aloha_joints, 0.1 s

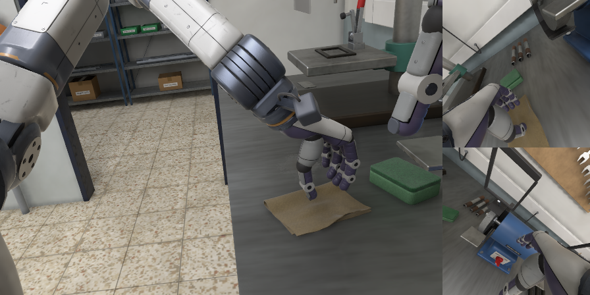R joints 118 16 -79 92 -99 99 -105, 521 16 274, 0 0 -100, 100 0 0, 96, tips 15 -12 123, 21 106 124, 4 106 125, -13 107 122, -28 104 102. L joints -29 134 22 127 68 -52 97, 501 289 58, 2 0 -100, -94 -33 -2, 38, tips 15 -20 124, 21 -74 125, 4 -74 125, -13 -74 122, -28 -76 109. Torso joints 593. Camera 356 -173 355, -1 91 -42, 99 -4 -11
[-0.504, 2.337, 0.380, 2.224, 1.187, -0.912, 1.694, 0.40, 0.015, -0.020, 0.124, 0.021, -0.074, 0.125, 0.004, -0.074, 0.125, -0.013, -0.074, 0.122, -0.028, -0.076, 0.109, 2.052, 0.278, -1.376, 1.612, -1.724, 1.725, -1.833, 1.00, 0.015, -0.012, 0.123, 0.021, 0.106, 0.124, 0.004, 0.106, 0.125, -0.013, 0.107, 0.122, -0.028, 0.104, 0.102, 0.593]

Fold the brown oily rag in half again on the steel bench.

[-0.517, 2.336, 0.379, 2.225, 1.168, -0.909, 1.708, 0.40, 0.015, -0.020, 0.125, 0.021, -0.074, 0.125, 0.004, -0.074, 0.125, -0.013, -0.074, 0.122, -0.028, -0.076, 0.109, 2.052, 0.278, -1.376, 1.612, -1.724, 1.725, -1.834, 1.00, 0.015, -0.012, 0.123, 0.021, 0.106, 0.124, 0.004, 0.106, 0.125, -0.013, 0.107, 0.122, -0.028, 0.104, 0.102, 0.593]
